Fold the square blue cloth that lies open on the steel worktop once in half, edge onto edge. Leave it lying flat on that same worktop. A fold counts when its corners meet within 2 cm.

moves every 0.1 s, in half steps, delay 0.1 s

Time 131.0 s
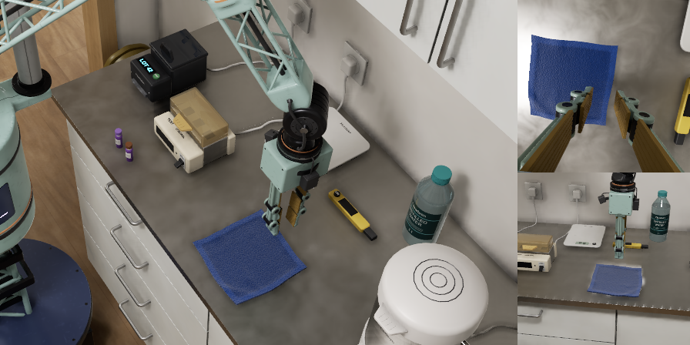C550 R542883532496600497585505553041e477702547

R500554500
R500548500
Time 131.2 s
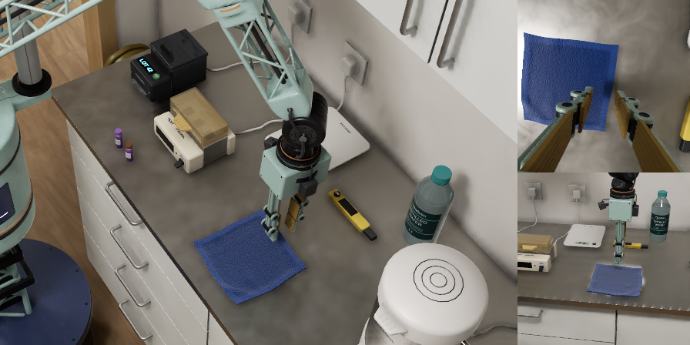C550 R542889532496600497585505553041e480706547

R500540500
R501528501
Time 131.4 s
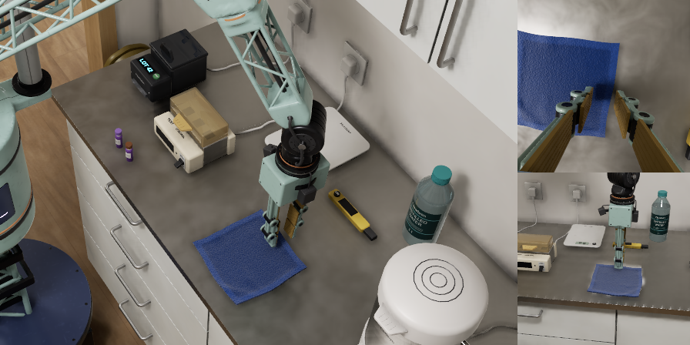C550 R542894532496600498585505553041e483709546

R500520500
R500516500
